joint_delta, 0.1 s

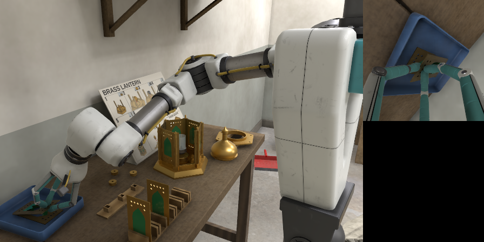R joints 80 5 -108 99 37 -72 92, 605 202 44, 56 17 -81, 78 24 58, 2, tips 0 -10 201, 4 5 199, -4 5 199. Torso joints 351. Base. Camera -82 499 511, 59 -74 -33, -79 -62 -1

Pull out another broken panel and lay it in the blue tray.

R501499502497508501496498t500508495i495494497m505495496 B500500500
